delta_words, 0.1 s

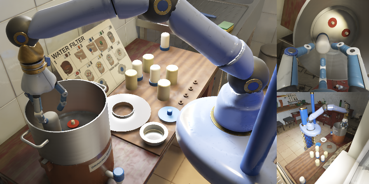R -271 524 579, 0 100 0, 88 0 -48, 52, tips 0 -34 147, 30 17 147, -29 17 147. Base. Camera 805, -1 62 79, 100 1 0

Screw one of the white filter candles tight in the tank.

R right 0 ccw 2 close 8t500506500i495497500m505497500 B500500500
